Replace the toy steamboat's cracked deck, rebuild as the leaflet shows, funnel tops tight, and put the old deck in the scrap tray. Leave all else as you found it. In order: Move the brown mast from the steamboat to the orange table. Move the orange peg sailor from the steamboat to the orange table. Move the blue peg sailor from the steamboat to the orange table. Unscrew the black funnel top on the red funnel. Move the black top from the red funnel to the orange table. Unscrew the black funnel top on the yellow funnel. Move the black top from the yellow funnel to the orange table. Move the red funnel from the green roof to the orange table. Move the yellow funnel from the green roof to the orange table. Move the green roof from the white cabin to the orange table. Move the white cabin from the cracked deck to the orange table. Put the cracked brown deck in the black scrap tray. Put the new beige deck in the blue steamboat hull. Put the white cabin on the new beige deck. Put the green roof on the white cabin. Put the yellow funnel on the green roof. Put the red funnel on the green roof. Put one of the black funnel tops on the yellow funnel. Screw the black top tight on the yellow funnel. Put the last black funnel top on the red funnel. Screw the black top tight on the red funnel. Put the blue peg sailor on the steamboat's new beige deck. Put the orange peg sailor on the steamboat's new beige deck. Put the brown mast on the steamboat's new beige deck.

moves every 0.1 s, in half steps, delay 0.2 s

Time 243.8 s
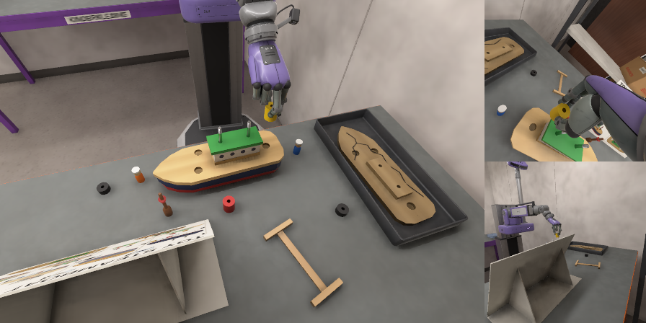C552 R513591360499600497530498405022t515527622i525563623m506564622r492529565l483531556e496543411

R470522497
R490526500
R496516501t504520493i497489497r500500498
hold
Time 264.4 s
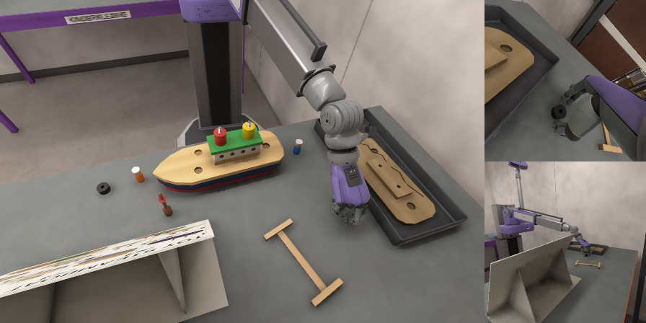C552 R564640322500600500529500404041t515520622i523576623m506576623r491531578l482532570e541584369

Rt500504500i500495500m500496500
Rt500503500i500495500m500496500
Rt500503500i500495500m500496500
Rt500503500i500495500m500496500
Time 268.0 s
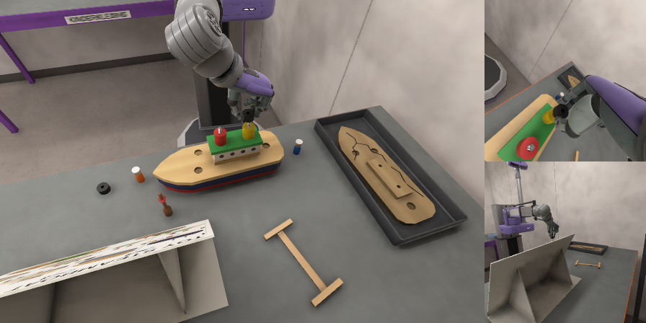C552 R505598359501600499579500561022t515527622i524564623m506563623r492528564l483531557e483548365

hold
R500498502502496500500
hold
hold
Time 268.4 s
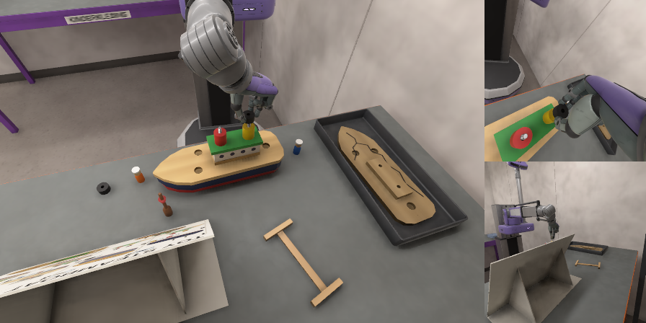C552 R505598359500600500569500572022t515527622i524564623m506563623r492528564l483531557e486548362

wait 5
R498500502
hold
hold
R500498502
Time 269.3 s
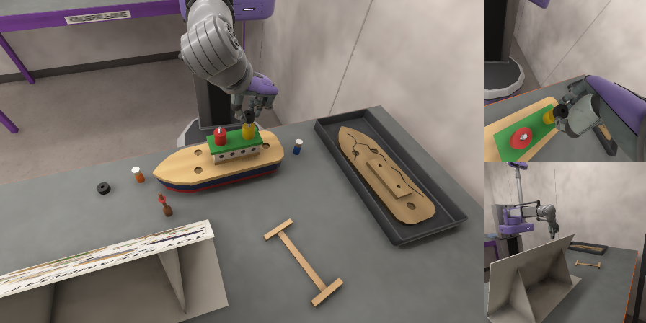C552 R505598359500600500569500573022t515527622i524564623m506563623r492528564l483531557e486548362

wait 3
R502500502
R502502502498498500500
R502506502498496500500
R500508502500494500500
R498508502500494500500
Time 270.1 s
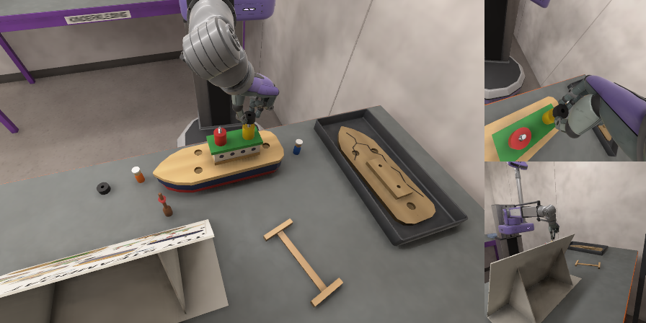C552 R506599359500600500568500573022t515527622i524564623m506563623r492528564l483531557e487549362

R498508502
R497508504500496500500
R498510502500494500500
R498510502500494500500
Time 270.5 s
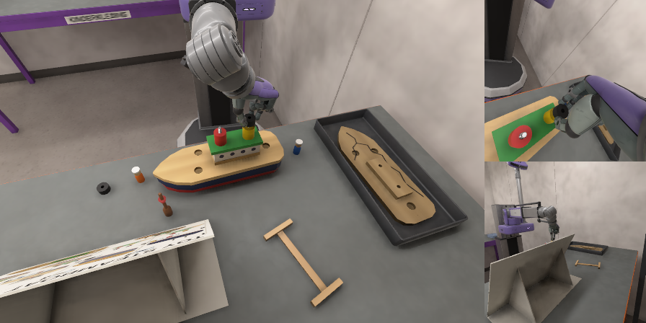C552 R506601360500600500565500576022t515527622i524564623m506563623r492528564l483531557e488551361

R498506502500496500500
R498498502500500500500
R500498502500502500500t500514496i498491498m501495498r500501498
hold
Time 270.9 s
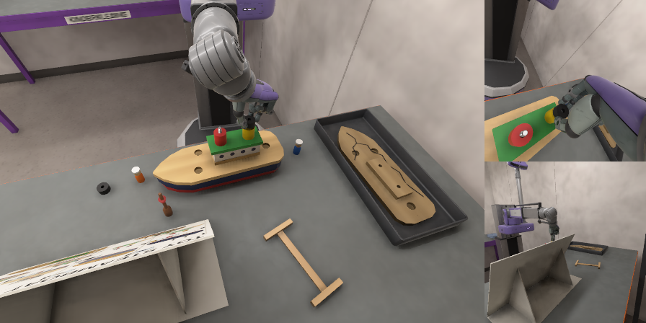C552 R506602360500600500563500577022t515527622i524563623m506563622r492528564l483531557e488551361

R498498502
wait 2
R500498502500544500500
R500498500500590500500
R500498500498616498500
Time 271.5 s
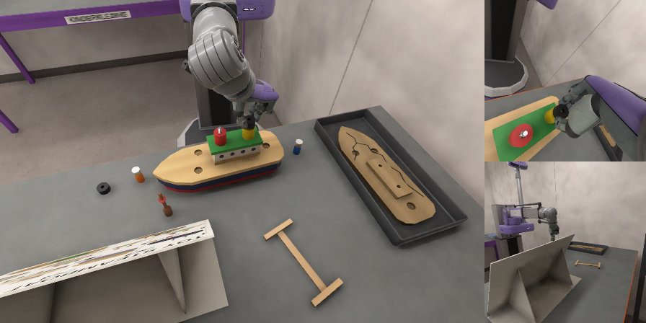C552 R506602360500600500565500576022t515527622i524564623m507564623r492529564l483531556e487551362

R498500498498618498500
R498498498498618500500t503514496
R498498498498618500500
R498500500498618500500
